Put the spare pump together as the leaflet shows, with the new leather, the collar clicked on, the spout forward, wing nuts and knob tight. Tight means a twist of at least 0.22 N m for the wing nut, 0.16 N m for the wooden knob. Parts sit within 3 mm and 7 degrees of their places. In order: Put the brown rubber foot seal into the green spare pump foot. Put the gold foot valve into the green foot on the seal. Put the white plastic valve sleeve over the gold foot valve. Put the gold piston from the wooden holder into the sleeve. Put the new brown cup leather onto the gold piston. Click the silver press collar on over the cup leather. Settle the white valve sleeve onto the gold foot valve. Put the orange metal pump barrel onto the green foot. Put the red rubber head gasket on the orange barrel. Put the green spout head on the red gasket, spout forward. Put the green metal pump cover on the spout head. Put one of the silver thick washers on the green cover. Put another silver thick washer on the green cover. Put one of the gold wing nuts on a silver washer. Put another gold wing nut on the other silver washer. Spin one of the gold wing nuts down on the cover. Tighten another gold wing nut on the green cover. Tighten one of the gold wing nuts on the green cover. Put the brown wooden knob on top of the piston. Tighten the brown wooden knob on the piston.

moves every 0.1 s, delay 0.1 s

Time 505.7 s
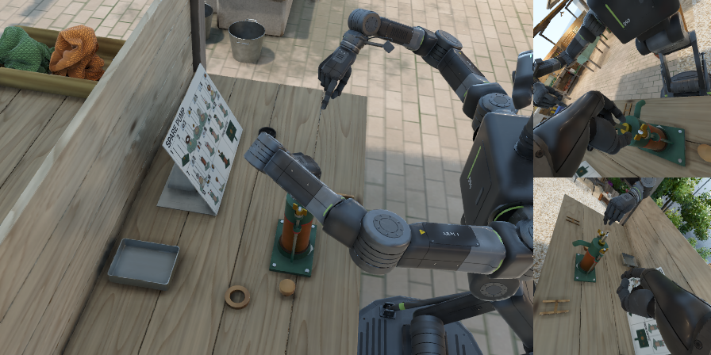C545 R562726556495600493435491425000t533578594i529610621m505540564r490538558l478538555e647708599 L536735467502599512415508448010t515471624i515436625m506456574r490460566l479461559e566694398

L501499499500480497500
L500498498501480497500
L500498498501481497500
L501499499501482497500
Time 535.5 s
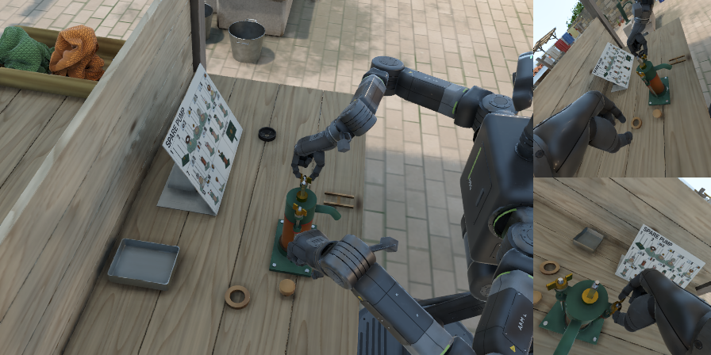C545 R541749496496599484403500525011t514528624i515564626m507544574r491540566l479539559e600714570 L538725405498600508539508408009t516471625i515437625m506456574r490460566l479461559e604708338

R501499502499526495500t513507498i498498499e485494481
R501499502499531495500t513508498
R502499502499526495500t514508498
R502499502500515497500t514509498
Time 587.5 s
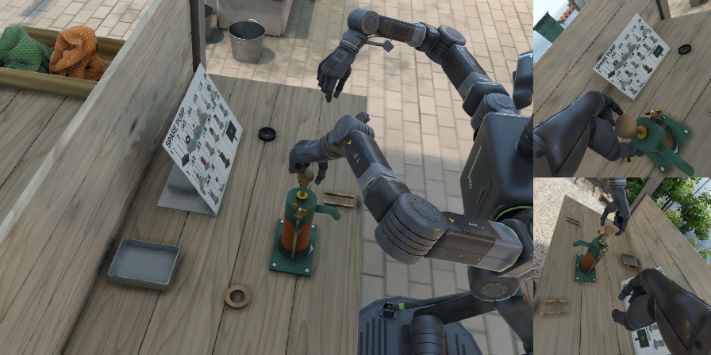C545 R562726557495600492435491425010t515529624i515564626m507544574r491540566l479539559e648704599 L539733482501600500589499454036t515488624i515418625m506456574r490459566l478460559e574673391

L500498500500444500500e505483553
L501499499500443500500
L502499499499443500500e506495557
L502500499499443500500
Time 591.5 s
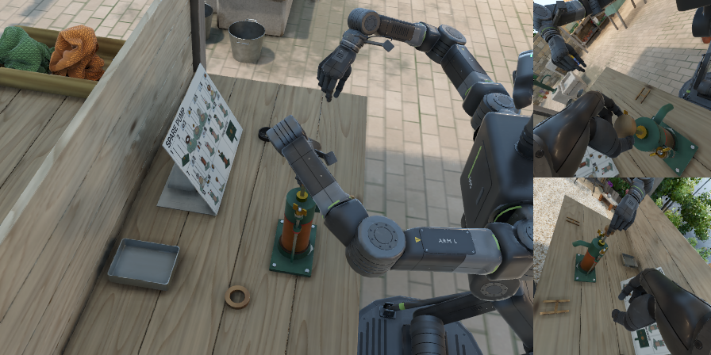C545 R562726557495600492435491425010t515529624i515564626m507544574r491540566l479539559e648704599 L539734481499600500439499421022t516478624i515427625m507455563r490457556l478458551e565699400

L501499498499544499500
L501499498499522499500
hold
hold
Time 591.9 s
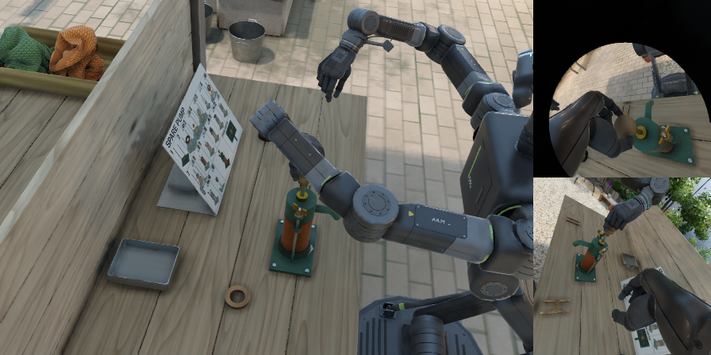C545 R562726557495600492435491425010t515529624i515564626m507544574r491540566l479539559e648704599 L538734481500600500408500460022t516478624i515427625m507455563r490457556l478458551e566699421

hold
Lt500485496i503518496
L501499499500498500500t500496499i501505499
L501500499500493500500t500501500i500499500e498498493
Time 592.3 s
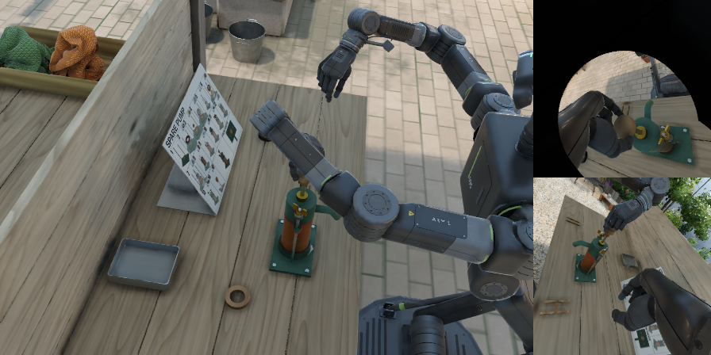C545 R562726557495600492435491425010t515529624i515564626m507544574r491540566l479539559e648704599 L538734481500600499408499460023t515478624i515426625m507455563r490457556l478458551e566699421

L501500498500488499500t500501500i499499500
L501499498500481499500t500501500i499499500
L502498499500473500500t501502500i500499500
L501499498500460500500t501507500i500495500m500501502r500501502l500501501e498501455
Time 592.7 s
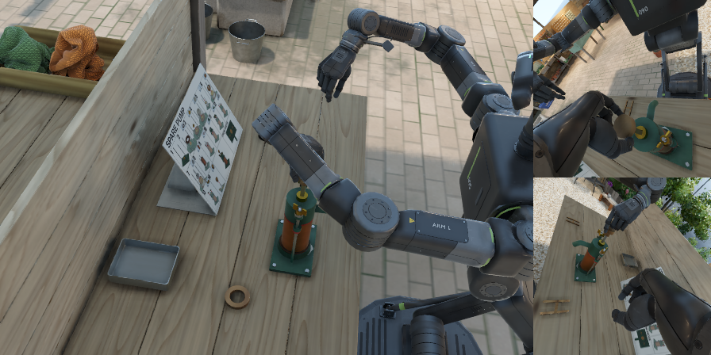C545 R562726557495600492435491425010t515529624i515564626m507544574r491540566l479539559e648704599 L538734481500600499418500443026t515480624i514423625m507455563r490457556l478458551e565699415

L501499498500450500500t500507500i500493500m500501506r500501504l500501503
L501498498500444500500i500496500m500502507r500501503l500501503
L502498499501444500500m500500506r500501506l501501505e509484454
L502498500502447500500m500500505l500501503
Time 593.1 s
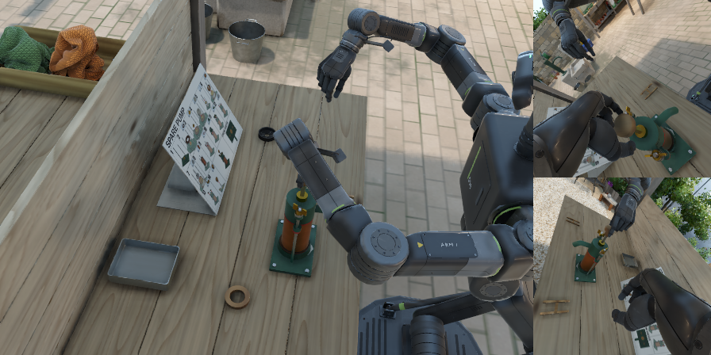C545 R562726557495600492435491425010t515529624i515564626m507544574r491540566l479539559e648704599 L539734481500600498474498404035t515487624i515418625m507457569r490459560l478460554e566699396

L502498499501451500500r500501505l500500503e513466475
L501499499501453500500m500500503r500500502l500500502
L501498499501454500500r500500502
L501499499501454500500
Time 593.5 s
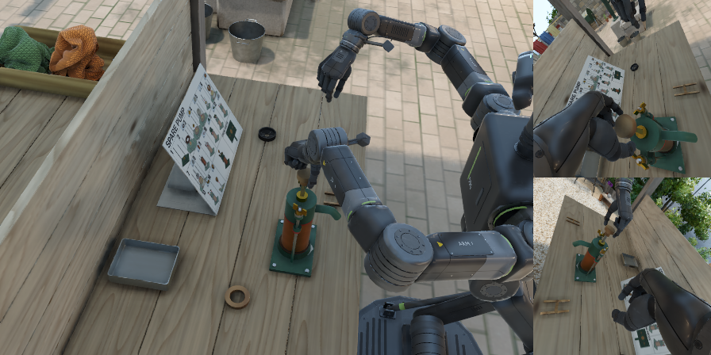C545 R562726557495600492435491425010t515529624i515564626m507544574r491540566l479539559e648704599 L539734482501600500548499412035t515488624i515418625m507457574r490460565l478460558e571684385

L501499499500452500500l501500501e508466519
L501499499500451500500
L501498500500448500500
L501498500500445500500e505476547
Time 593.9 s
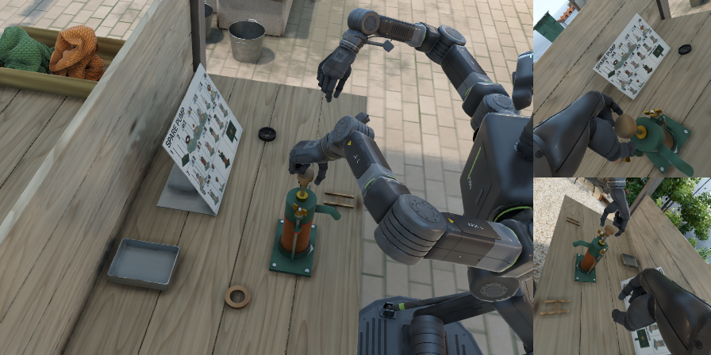C545 R562726557495600492435491425010t515529624i515564626m507544574r491540566l479539559e648704599 L539734482501600501588499453035t515488624i515418625m507457574r490460566l479460559e574674391

L501499499499443500500
L501499498499443500500
L501499499499443500500e506496556
L501499499499443500500
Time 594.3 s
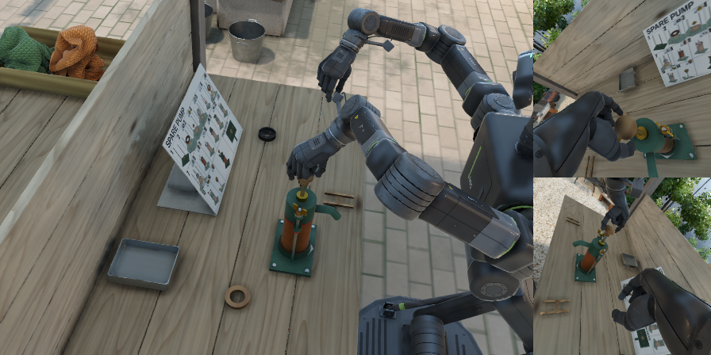C545 R562726557495600492435491425010t515529624i515564626m507544574r491540566l479539559e648704599 L539734482500600501596499530035t515488624i515418625m507457574r490460566l479460559e575667410

L501498500500443500500e500517550
L502499500500445500500e491537540
L502500498500461499500
L502502497499482499500
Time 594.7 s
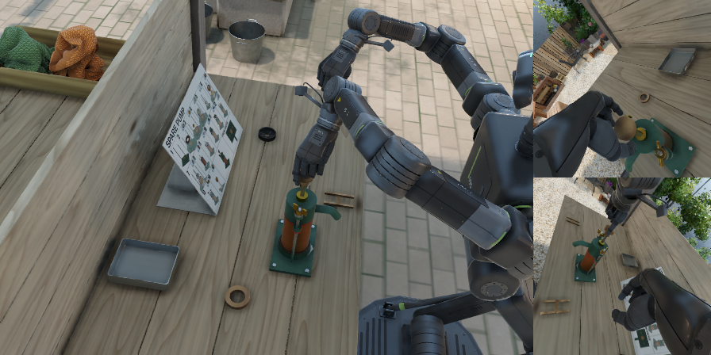C545 R562726557495600492435491425010t515529624i515564626m507544574r491540566l479539559e648704599 L538733483499600501548500588035t515488624i515418625m507457574r490460566l479460559e575673428

L502499498
L503499499500499499500
L502499499
hold
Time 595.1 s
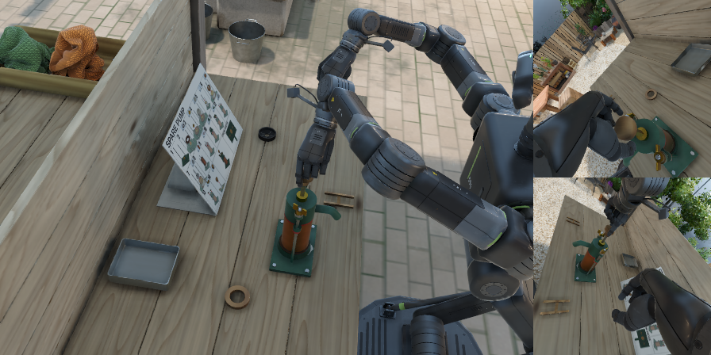C545 R562726557495600492435491425010t515529624i515564626m507544574r491540566l479539559e648704599 L538733482499600500541500591035t515488624i515418625m507457574r490460566l479460559e574677431

hold
L501499499500501500500t500498500i500502500e497507500
L501499498500503500500t500493500i500507500e496508498
L501499498500505500500t500488500i500512500e496507497
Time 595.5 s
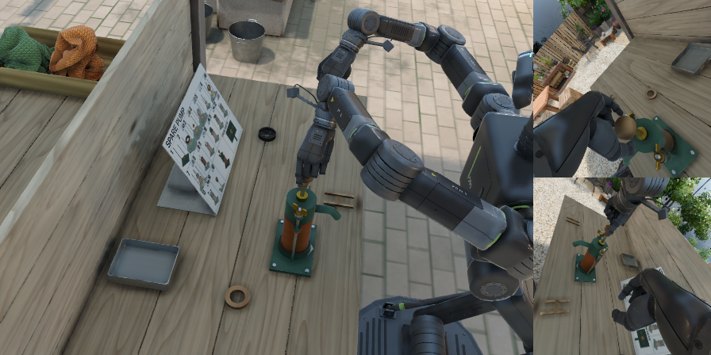C545 R562726557495600492435491425010t515529624i515564626m507544574r491540566l479539559e648704599 L538734483500600500541500591034t515487624i515419625m507457574r490460566l479460559e573678431

L501499498500507500500t500499500i500503500e497504495
L501499499500513500500t501495499i501505499m500500499r500500499
L501500499501521501500t501486497i502513497m500500497r500500497l500500498e501488487
L500499499501535500500t502477495i503521495e502481475
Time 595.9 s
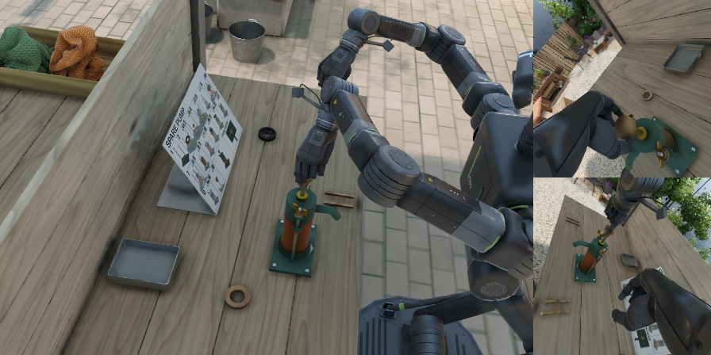C545 R562726557495600492435491425010t515529624i515564626m507544574r491540566l479539559e648704599 L538734483500600500554500584025t516481624i515427625m507457574r490460566l479460559e572680428

L501498498500549500500t501478495i503520495m500500497r500500497l500500497
L501498498500556500500t501476495i503523494m500500497r500500497e497492453
L500499498501558500500t501476494m500500497r500500497l501499498
L500499499501558500500m500500497r500500497l501499498e497506447
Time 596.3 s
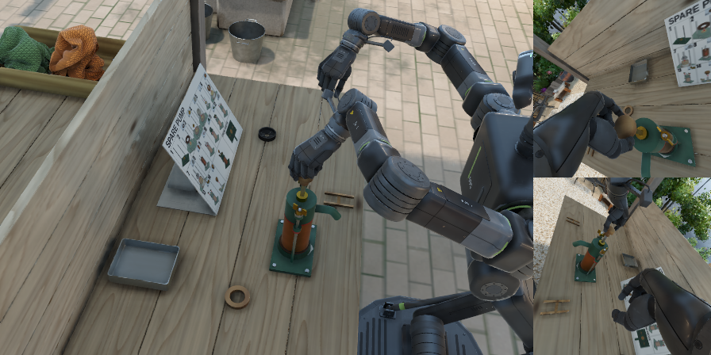C545 R562726557495600492435491425010t515529624i515564626m507544574r491540566l479539559e648704599 L539734483500600500595500532022t516480624i516428625m507457570r490460562l479460556e572674414

L501499499501558500500m500500497r500500497l500499498
L501498499500556500500
L501498498500555500500m500500497r500499497l500500498e499522460
L500498498501553500500
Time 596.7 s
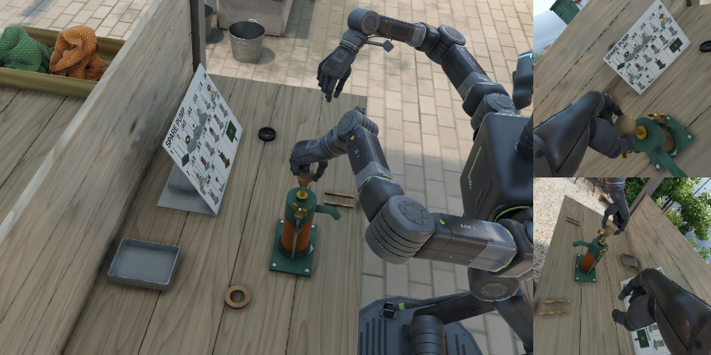C545 R562726557495600492435491425010t515529624i515564626m507544574r491540566l479539559e648704599 L539734482501600499589499454022t516479624i515428625m507457566r490460559l479459553e571679394

L500498498501549499500i503524493m500499498l500499498
L500498498501546499500
L500498498501546499500m500499498r499499499
L500498498501547499500
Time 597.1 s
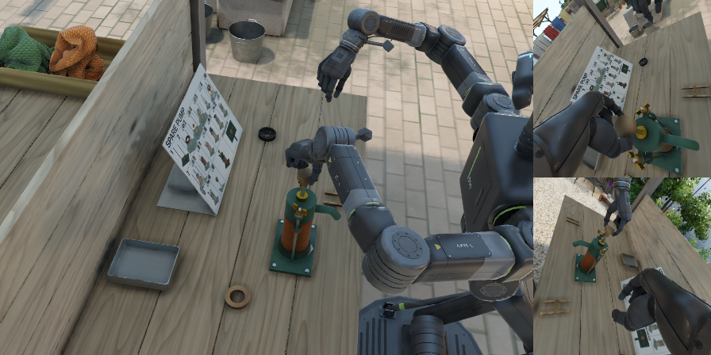C545 R562726557495600492435491425010t515529624i515564626m507544574r491540566l479539559e648704599 L539734482500600499532499405023t516479624i516427625m507456564r490459556l478458551e569692385

L500498498500550499500
L500499498500553499500r500498499
L501499498500556499500
L501499498500557499500
